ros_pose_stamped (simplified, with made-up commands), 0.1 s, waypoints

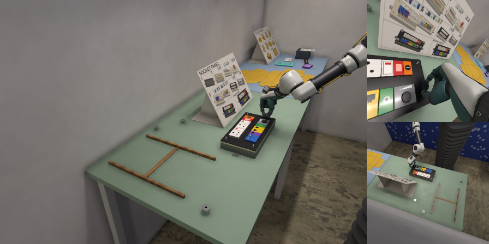R 244 -641 65, -1 0 -100, 28 -96 0, 7, tips 15 31 124, 18 64 125, 6 43 66, -10 40 59, -21 40 53. Base. Camera 667 355 599, -2 -87 -48, -100 5 -4
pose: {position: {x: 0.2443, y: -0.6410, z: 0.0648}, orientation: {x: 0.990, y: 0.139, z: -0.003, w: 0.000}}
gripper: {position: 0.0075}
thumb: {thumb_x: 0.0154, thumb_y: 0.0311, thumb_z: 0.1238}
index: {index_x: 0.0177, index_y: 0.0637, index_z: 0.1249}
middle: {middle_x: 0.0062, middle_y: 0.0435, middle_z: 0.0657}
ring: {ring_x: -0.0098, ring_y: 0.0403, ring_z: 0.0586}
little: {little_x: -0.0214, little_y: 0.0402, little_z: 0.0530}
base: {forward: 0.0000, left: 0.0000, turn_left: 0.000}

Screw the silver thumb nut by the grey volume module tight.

pose: {position: {x: 0.2457, y: -0.6406, z: 0.0650}, orientation: {x: 0.996, y: 0.087, z: -0.002, w: -0.001}}
gripper: {position: 0.0000}
thumb: {thumb_x: 0.0186, thumb_y: 0.0579, thumb_z: 0.1136}
index: {index_x: 0.0201, index_y: 0.0368, index_z: 0.1137}
middle: {middle_x: 0.0062, middle_y: 0.0445, middle_z: 0.0628}
ring: {ring_x: -0.0098, ring_y: 0.0411, ring_z: 0.0572}
little: {little_x: -0.0212, little_y: 0.0407, little_z: 0.0524}
